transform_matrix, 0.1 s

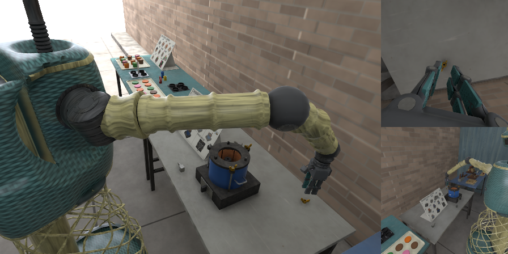R 754 -726 97, 0 0 -100, 79 61 0, 24. Base. Camera -189 -813 892, 63 56 -54, 68 -74 3
matrix: -0.613 0.790 0.003 0.754 0.790 0.613 0.002 -0.726 0.000 0.003 -1.000 0.097; gripper: 0.024
base: 0.000 0.000 0.000

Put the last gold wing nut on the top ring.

matrix: -0.626 0.780 0.005 0.756 0.780 0.626 -0.001 -0.725 -0.004 0.004 -1.000 0.093
